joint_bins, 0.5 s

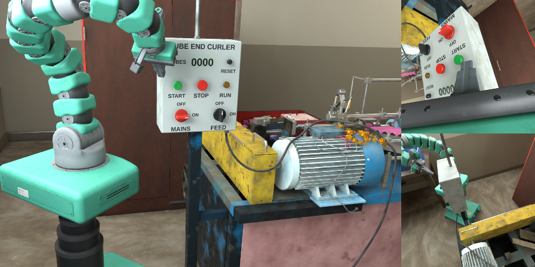R joints 76 -4 32 22 -14 35 -82, 103 -275 1080, 69 29 -66, -33 94 7, 0. Torso joints 148. Camera -767 -915 1229, 83 48 -29, 51 -86 4

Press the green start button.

137 141 119 129 162 123 88 0 129
